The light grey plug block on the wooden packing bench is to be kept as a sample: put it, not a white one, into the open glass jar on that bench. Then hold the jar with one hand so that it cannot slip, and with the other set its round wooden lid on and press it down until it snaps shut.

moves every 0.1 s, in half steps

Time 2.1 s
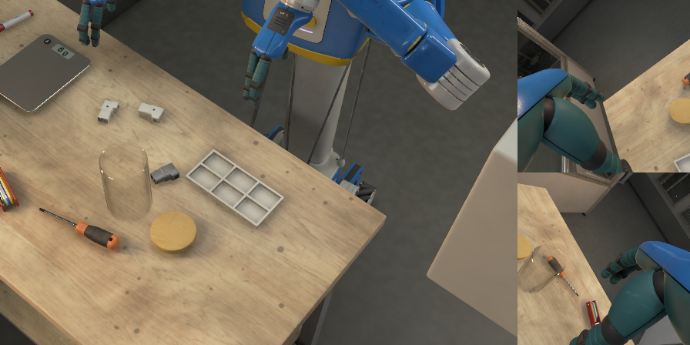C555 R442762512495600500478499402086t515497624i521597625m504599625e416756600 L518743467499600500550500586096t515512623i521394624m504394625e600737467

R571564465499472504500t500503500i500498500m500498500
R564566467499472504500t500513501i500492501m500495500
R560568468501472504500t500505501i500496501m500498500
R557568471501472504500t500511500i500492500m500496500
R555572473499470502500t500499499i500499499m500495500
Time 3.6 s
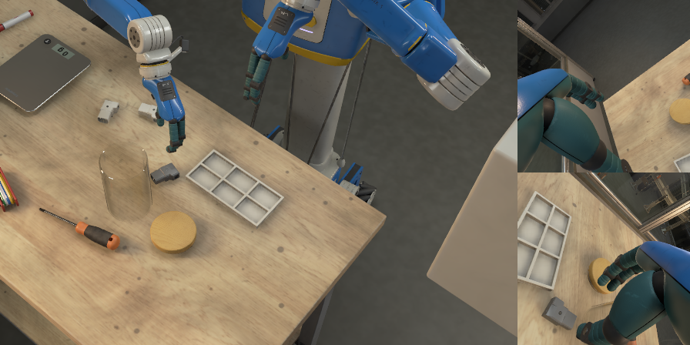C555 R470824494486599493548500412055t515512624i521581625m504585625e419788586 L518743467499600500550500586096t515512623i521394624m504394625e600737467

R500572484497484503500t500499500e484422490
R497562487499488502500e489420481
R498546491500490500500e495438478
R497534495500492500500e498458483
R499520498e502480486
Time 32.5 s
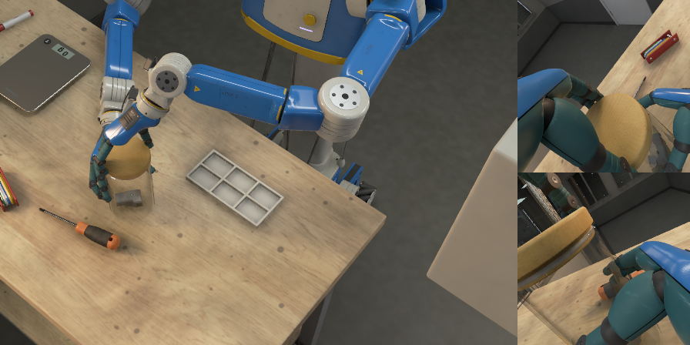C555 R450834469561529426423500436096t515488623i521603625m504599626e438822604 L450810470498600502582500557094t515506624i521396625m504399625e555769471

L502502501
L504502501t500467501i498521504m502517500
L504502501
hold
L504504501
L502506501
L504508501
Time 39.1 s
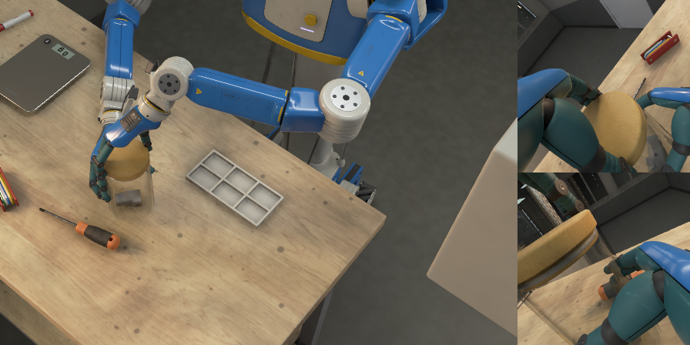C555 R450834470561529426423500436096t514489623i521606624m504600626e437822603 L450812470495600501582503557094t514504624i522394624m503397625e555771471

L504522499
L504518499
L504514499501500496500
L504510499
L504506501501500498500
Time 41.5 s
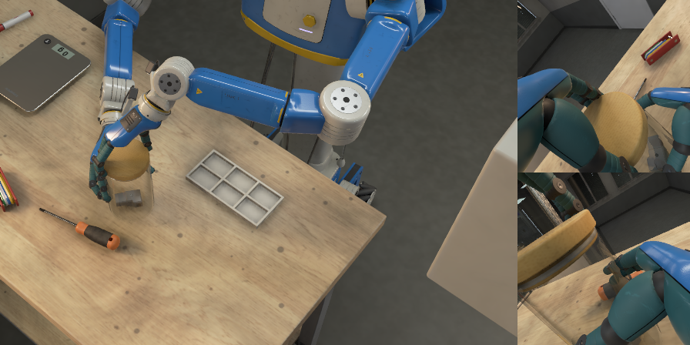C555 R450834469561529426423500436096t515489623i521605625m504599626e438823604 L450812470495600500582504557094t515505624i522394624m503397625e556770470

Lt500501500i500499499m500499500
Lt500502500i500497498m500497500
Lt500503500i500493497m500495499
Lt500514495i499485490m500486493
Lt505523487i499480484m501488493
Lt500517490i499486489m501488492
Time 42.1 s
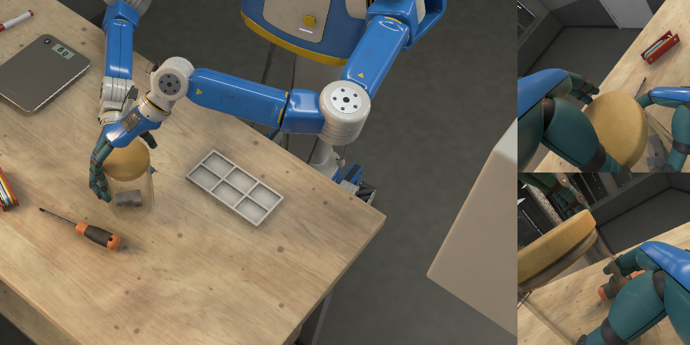C555 R450834469561529426423500436096t515489623i521605625m504599626e438823604 L450812470495600501582503557096t517521619i522379615m503384620e556771470

Lt498507495i500499499
Lt497500499
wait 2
Rt499513503i500494502m500492500
Rt500504501i500498501m500497500
Rt500499500i500501500m500501500
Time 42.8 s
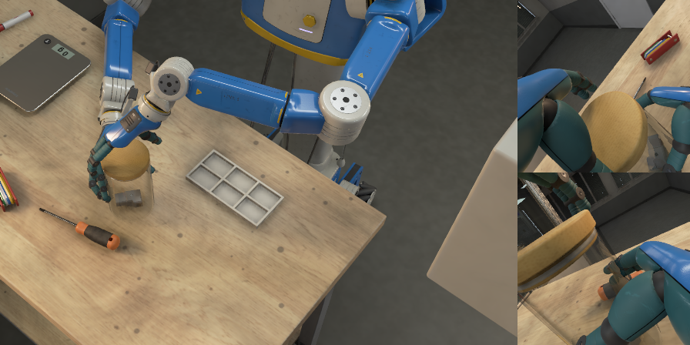C555 R450834469561529426423500436096t515487622i521606624m504599626e438823604 L450812470496600501582503557096t515527614i522378614m504378615e556771470

Rt500498499i500502499m500503500
Rt500497499i500505498m500505500
Rt500489494i500516490m500516493
Rt500483490i500522483m500527483
Rt501481486i500517486
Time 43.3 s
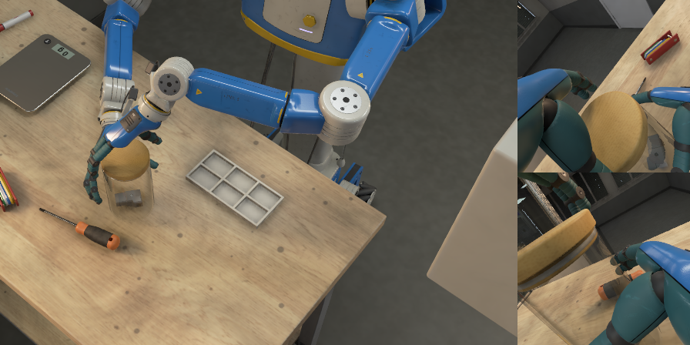C555 R450834469561529426423500436096t515472615i521624612m504622615e438823603 L450812470496600501582503557096t514528614i522378614m504378615e556771470

Rt500488489
Rt500495494m500505496
Ri500501499
hold
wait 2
R498496508 L504482501t501503499i500499499m500499499
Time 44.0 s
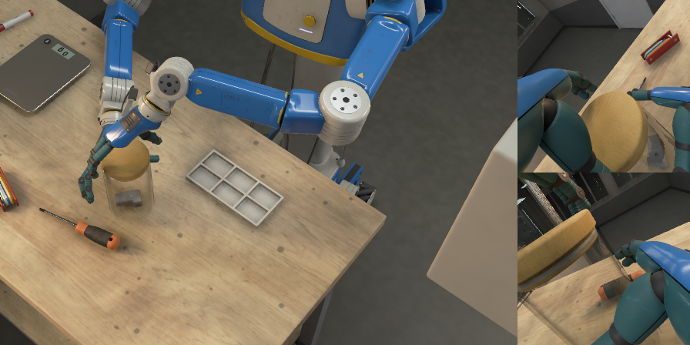C555 R450834469561529426423500436096t515464607i521630607m504630608e438823603 L450812470496600501582503557096t515528614i522378614m504378615e556771470

R492494514 L504464501t501505497i500495496m500495496
R486492523 L504444501t501505496m500495496
R482490530 L503434503t500505495i500495496m500495496
R476488535 L504436501t500504496i500496496m500496496e496464501
R474484537e485476517 L506442500t500503497e498466501
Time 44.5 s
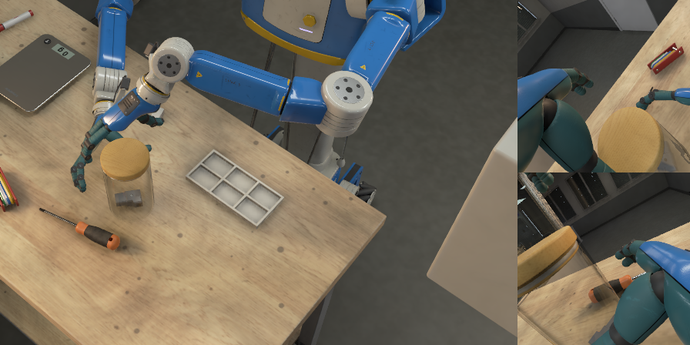C555 R444833476561529426423500436096t515464607i521630607m504630608e434818609 L450798470495600501582503557096t515535608i522371608m504371609e555764470

R474480535e476464529 L513454497e504474499
R477480533 L522462495501500498500
R479478532 L534464494
R479478532 L546466491
R480476530 L556472490501500498500
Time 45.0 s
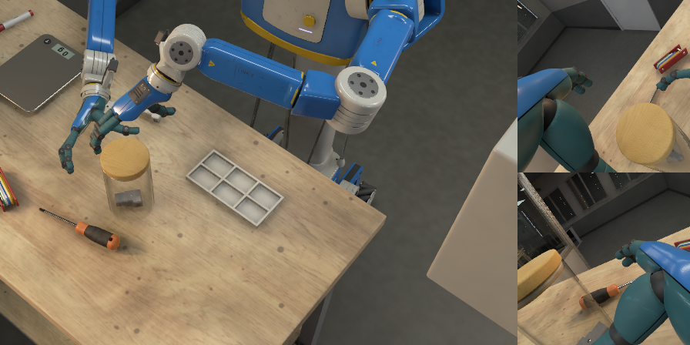C555 R438829484561529426423500436096t515464607i521630607m504630608e429809618 L456790469496600501582503557096t516537607i522370607m504370608e560759468

R480472530 L568474486
R480468528 L576476485
R480466528 L583476482501500498500
R483464527 L594480481
R483462527 L603484479e588492488
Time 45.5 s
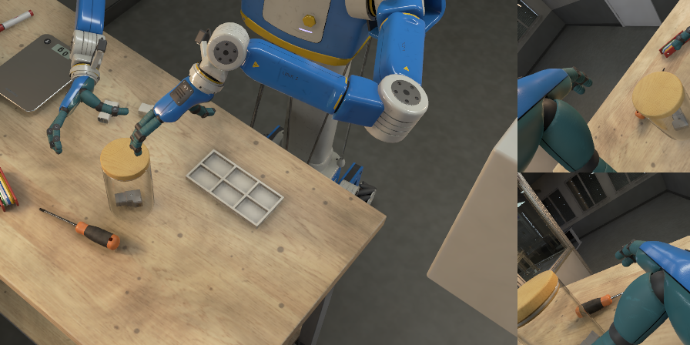C555 R431820492561529426423500436096t515464607i521630607m504630608e425797624 L479784464497600501582502557096t516537607i522370607m504370608e578758463

R485462525 L604488479501500498500
R486462521 L603488479
R491466518 L591492482501500498500
R492470514 L579494483
R493478511 L561496487
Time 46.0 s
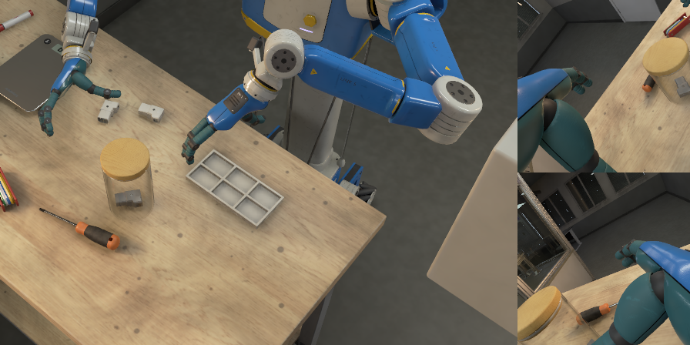C555 R428812497561529426423500436096t515464607i521630607m504630608e422784628 L502782459498600500582502557096t516537607i522370607m504370608e602757463

R497484505 L543496493501500498500
R499490504 L524498496
hold
L502498501
hold
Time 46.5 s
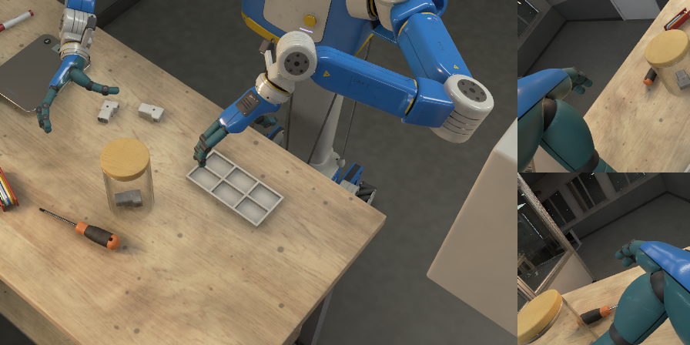C555 R427811497561529426423500436096t515464607i521630607m504630608e422781629 L506782458499600501582501557096t516537607i522370607m504370608e607757464

hold
hold
hold
hold
hold
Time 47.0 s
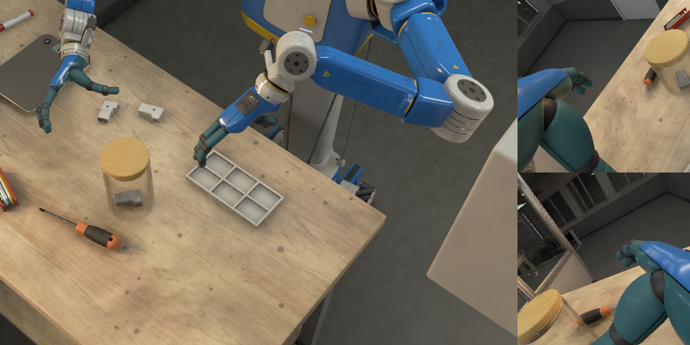C555 R427811497561529426423500436096t515464607i521630607m504630608e422781629 L506782458499600501582500557096t516537607i522370607m504370608e607757464

hold
hold
hold
hold
hold
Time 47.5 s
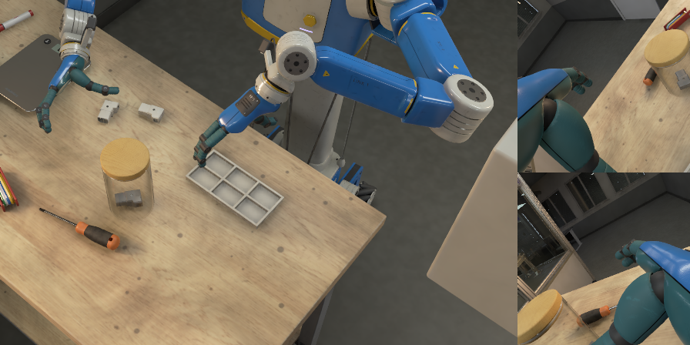C555 R427811497561529426423500436096t515464607i521630607m504630608e422781629 L506782458499600501582500557096t516537607i522370607m504370608e607757464

done
